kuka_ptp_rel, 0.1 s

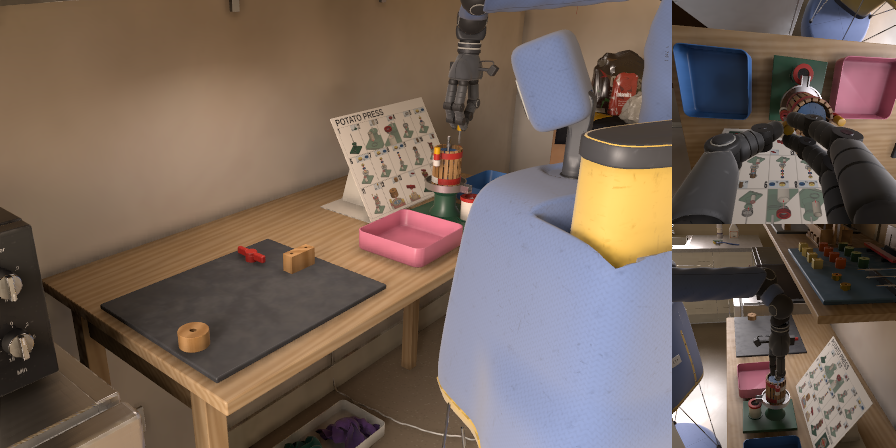R joints 155 27 -135 103 -70 54 38, 680 -196 260, -3 5 -100, -42 91 6, 0, tips 0 -12 176, 15 12 178, -15 9 178. Torso joints 396. Base. Camera -750 775 645, 85 -36 -37, -39 -92 0

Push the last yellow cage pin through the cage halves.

PTP_REL {A1 -0.12, A2 0.09, A3 0.10, A4 0.15, A5 0.08, A6 -0.17, A7 0.19}
